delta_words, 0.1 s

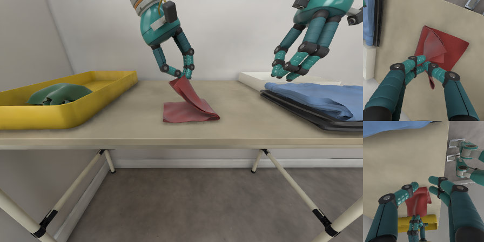R 221 38 300, -26 97 0, -8 -2 -100, 20, tips 0 -19 145, 12 18 147, -12 18 147. L 6 54 359, 48 88 7, -80 46 -39, 0, tips 0 6 145, 12 -4 148, -12 -4 146. Base. Head 0 29. Camera 161, 0 48 88, 100 0 0

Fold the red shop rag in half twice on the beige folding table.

R right 0t500500500i500500500m500501500 L left 11 down 10 near 1 ccw 1 tipright 4t500484492i500513494m500512494 E500500
